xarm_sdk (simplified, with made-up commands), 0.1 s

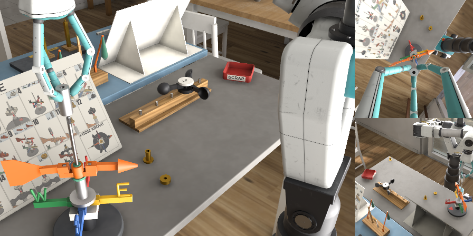R 435 215 1110, 0 0 -100, -98 19 0, 17, tips 0 -14 198, 13 7 198, -14 8 198. Base. Camera -71 625 1462, 45 -70 -55, -84 -54 0
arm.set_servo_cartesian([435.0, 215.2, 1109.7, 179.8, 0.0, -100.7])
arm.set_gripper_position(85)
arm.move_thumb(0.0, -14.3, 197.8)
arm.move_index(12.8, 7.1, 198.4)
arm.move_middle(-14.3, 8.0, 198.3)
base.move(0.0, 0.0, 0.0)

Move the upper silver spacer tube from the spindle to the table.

arm.set_servo_cartesian([435.3, 204.7, 1117.4, 179.9, 0.0, -100.8])
arm.set_gripper_position(13)
arm.move_thumb(0.0, -5.2, 194.8)
arm.move_index(-2.6, -1.0, 192.2)
arm.move_middle(1.7, -1.0, 192.3)
base.move(0.0, -0.1, 0.0)
